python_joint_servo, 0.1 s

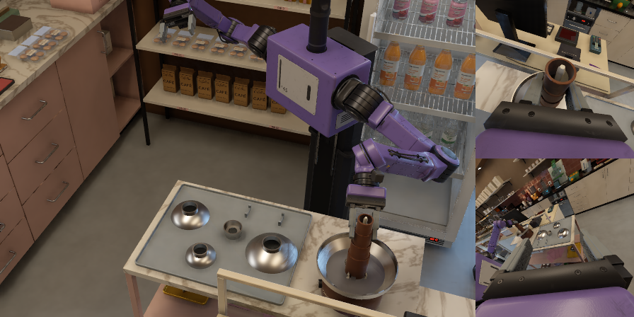R joints 143 117 79 124 114 80 -35, 379 -341 380, 59 77 -23, 70 -63 -32, 94. L joints 143 116 61 125 9 98 18, 442 598 240, 61 58 -54, 69 -73 0, 44. Torso joints 791. Camera 1274 1179 1319, -46 -61 -65, -79 61 0
right.servo_j([2.491, 2.043, 1.376, 2.170, 1.988, 1.401, -0.619])
right.gripper.move(0.094)
left.servo_j([2.498, 2.021, 1.064, 2.182, 0.154, 1.707, 0.316])
left.gripper.move(0.044)
torso.move(0.791)

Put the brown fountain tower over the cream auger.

left.servo_j([2.499, 2.019, 1.061, 2.177, 0.156, 1.704, 0.317])
left.gripper.move(0.072)
